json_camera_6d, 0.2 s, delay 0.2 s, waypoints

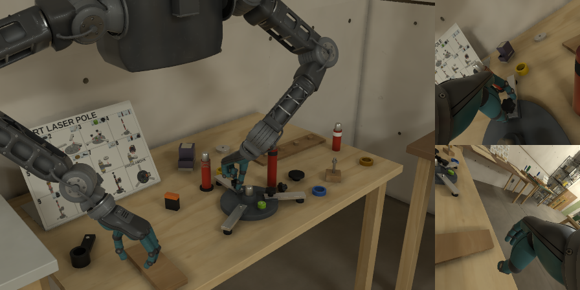R -185 255 1077, 2 91 42, 99 5 -15, 48, tips 15 15 124, 21 78 126, 4 78 125, -12 79 121. L 61 121 1521, 3 91 42, 80 23 -55, 10, tips -3 -28 125, 33 -61 125, 7 -44 70, -10 -42 61. Base. Camera 805, -2 -91 -42
{"right": {"position": [-0.185, 0.255, 1.077], "rotation": [0.159, -0.419, 0.894, 0.987, 0.045, -0.154], "gripper": 0.048, "thumb": [0.015, 0.015, 0.124], "index": [0.021, 0.078, 0.126], "middle": [0.004, 0.078, 0.125], "ring": [-0.012, 0.079, 0.121]}, "left": {"position": [0.061, 0.121, 1.521], "rotation": [0.598, -0.353, 0.720, 0.801, 0.233, -0.551], "gripper": 0.010, "thumb": [-0.003, -0.028, 0.125], "index": [0.033, -0.061, 0.125], "middle": [0.007, -0.044, 0.070], "ring": [-0.010, -0.042, 0.061]}, "base": [0.000, 0.000, 0.000]}

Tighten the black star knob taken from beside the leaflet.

{"right": {"position": [-0.185, 0.255, 1.076], "rotation": [0.163, -0.417, 0.894, 0.986, 0.046, -0.158], "gripper": 0.048, "thumb": [0.015, 0.014, 0.124], "index": [0.021, 0.078, 0.126], "middle": [0.004, 0.078, 0.125], "ring": [-0.012, 0.078, 0.121]}, "left": {"position": [0.060, 0.121, 1.521], "rotation": [0.600, -0.351, 0.719, 0.800, 0.236, -0.552], "gripper": 0.022, "thumb": [0.017, -0.020, 0.124], "index": [0.014, -0.071, 0.125], "middle": [0.007, -0.044, 0.070], "ring": [-0.010, -0.042, 0.061]}, "base": [0.000, 0.000, 0.000]}
